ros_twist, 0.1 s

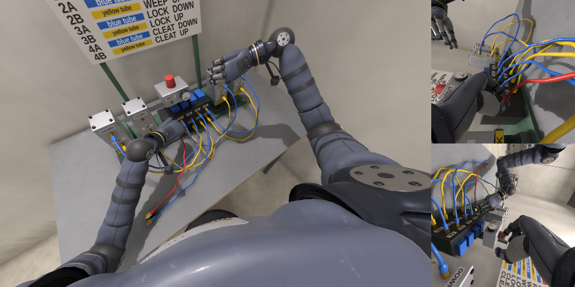R 564 -159 289, 68 53 -50, -61 79 0, 12, tips 15 28 124, 15 66 125, 7 44 75, -10 40 66, -21 39 60. L 518 27 97, 62 1 -78, -31 92 -24, 1, tips 15 -36 124, 16 -59 125, 7 -45 62, -10 -43 56, -22 -42 51. Base. Camera 116 -21 600, 50 -16 -85, -30 -95 0

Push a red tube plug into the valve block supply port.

right_twist: {linear: {x: 0.000, y: 0.000, z: 0.000}, angular: {x: 0.00, y: 0.00, z: 0.00}}
right_gripper: {position: 0.011}
right_thumb: {thumb_x: 0.000, thumb_y: 0.000, thumb_z: 0.000}
right_index: {index_x: 0.000, index_y: 0.000, index_z: 0.000}
right_middle: {middle_x: 0.000, middle_y: 0.000, middle_z: 0.000}
right_ring: {ring_x: 0.000, ring_y: 0.000, ring_z: 0.000}
right_little: {little_x: 0.000, little_y: 0.000, little_z: 0.000}
left_twist: {linear: {x: 0.010, y: 0.008, z: 0.005}, angular: {x: -0.01, y: 0.08, z: 0.03}}
left_gripper: {position: 0.000}
left_thumb: {thumb_x: 0.000, thumb_y: 0.000, thumb_z: 0.000}
left_index: {index_x: 0.000, index_y: 0.000, index_z: 0.000}
left_middle: {middle_x: 0.000, middle_y: 0.000, middle_z: 0.000}
left_ring: {ring_x: 0.000, ring_y: 0.000, ring_z: 0.000}
left_little: {little_x: 0.000, little_y: 0.000, little_z: 0.000}
cmd_vel: {linear: {x: 0.000, y: 0.000}, angular: {z: 0.00}}
